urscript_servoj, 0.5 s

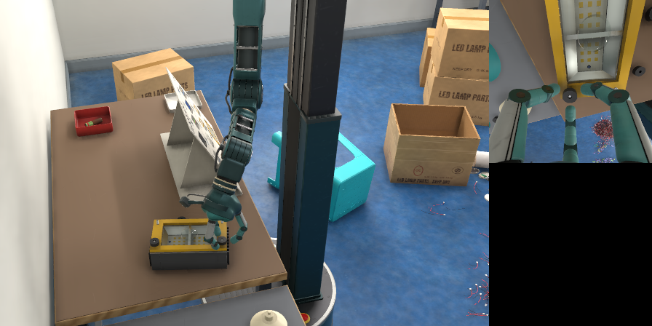R joints -70 10 83 -20 -59 -147, 251 381 97, 0 -1 -100, -73 -68 1, 39, tips 0 -28 152, 24 14 152, -24 14 152. Torso joints 844. Base. Camera 463 1443 1117, -20 -79 -58, -97 25 0
servoj([-1.2285, 0.1723, 1.4554, -0.3573, -1.0278, -2.5727])
rq_move(187)
set_thumb([0.000, -0.028, 0.152])
set_index([0.024, 0.014, 0.152])
set_middle([-0.024, 0.014, 0.152])
set_torso([0.844])
set_base([0.000, 0.000, 0.0000])

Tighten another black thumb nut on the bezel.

servoj([-1.1779, 0.1516, 1.4732, -0.1479, -0.9422, -2.9097])
set_thumb([0.000, -0.029, 0.153])
set_base([0.000, 0.000, -0.0003])
